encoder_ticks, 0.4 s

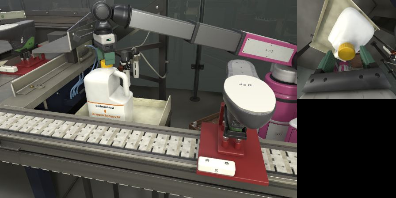R joints -77 106 212 254 0 -106 166, 165 942 1014, 0 0 -100, 100 1 0, 68. Camera -725 1260 1322, 77 -44 -47, -51 -86 -2
1177,3256,212,254,2047,844,3934,68

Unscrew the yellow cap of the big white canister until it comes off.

1178,3244,210,252,2048,853,3934,68
